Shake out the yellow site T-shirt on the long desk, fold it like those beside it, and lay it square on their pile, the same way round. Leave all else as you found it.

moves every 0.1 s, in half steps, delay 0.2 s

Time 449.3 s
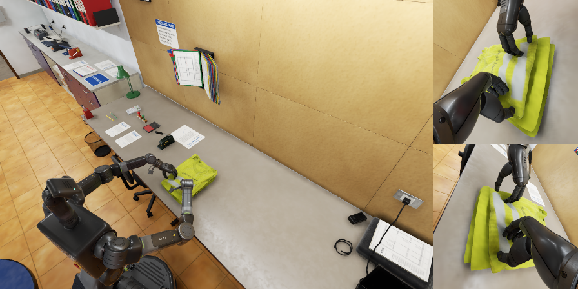C543 R427825486501600500466500594037t514522624i521573625m504574625r488573622l472575609e440779386 L396824517501600500400501501038t515479625i521425626m504426626r487426621l472426609e307763478

Rm501498500 L495502497t500502501i500502500m500501500
hold
Lm500502500
Ri500499500 Li501502500r500500499
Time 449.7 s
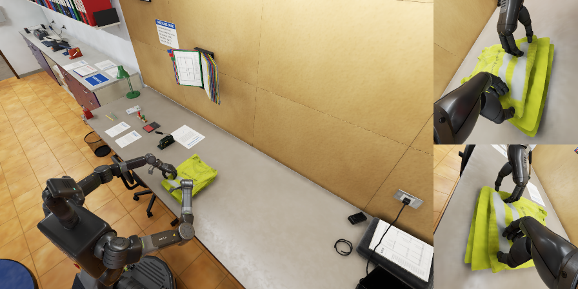C543 R427825485500600500466500594037t515521624i521573625m504573625r488573622l472575609e440779386 L395824517501600500400501501038t515479624i521426626m505427626r487427622l472426609e307762479

Rm500499500 Lt501500500m499501499
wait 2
Rm499498500 Lr500500501
Li500502499
Lt500499500
hold
Rt501499501 Lm500500501
Li500501500
Lr500500499
Lm501500500
R502504498m501499499 L498502500
R504504499 L500502502
R507504503 L505502503r500500501
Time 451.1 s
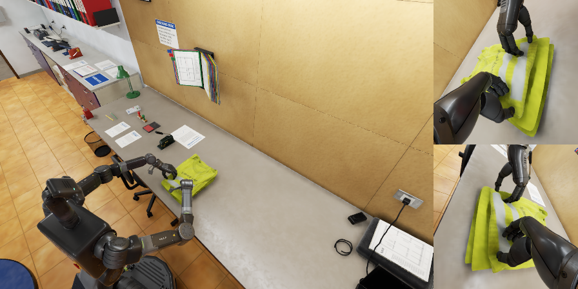C543 R426825485500600500466500594036t515521625i521572625m504572625r488573622l472575609e440779386 L395824517501600499400501502036t515479624i521428625m504428625r487427621l472426609e307762479

R510504506t501499500m500499500 L505502505
R512504508 L508502508i499500500
R512504508t499500500m500500501 L508502508i499500501
R510502506 L508500508i499499501m499498501
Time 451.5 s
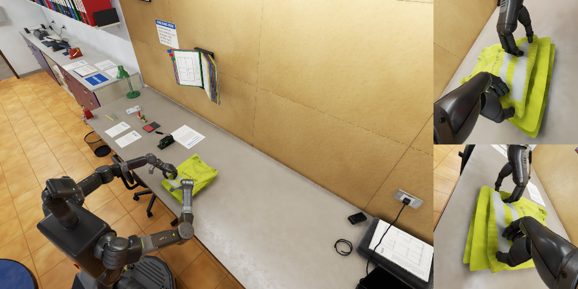C543 R427825486500600500466500594036t517520625i521572625m505572625r488573622l472575609e440779387 L396824518500600499400500502035t515479624i521429625m505429625r487427622l472426609e309762478

R509502504t497501500 L508500507500500500500
Rt496502499i500501500m499502500 Lt499500500
Rm499502501 Li500498500
Rt496502499 Li501497500m500497500r500500499
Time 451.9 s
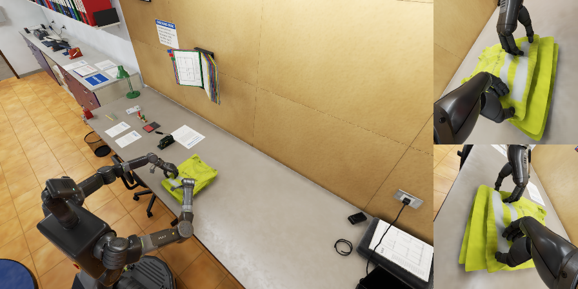C543 R429825488500600499466501594037t518519625i521572625m505571625r488573622l472575609e439778389 L398824519501600499400501502035t515479624i520429626m504429625r487427622l472426609e314762476

Rt496502500m500502501
R502502500t497502500i499501501
Rt497501500i499503501m500504501r500502500l500502500 Lt500501500i500496501m499496501r500498500l500498500
R502490498504504499500t497497499i499506500m500507500r500504500l500504500 L498488498500498498500t500504500i500493500m499493501r501495500l500496500
R501474496506506501500i500506500m500508500 L498468498501496494500t500505500i500492500r501494501
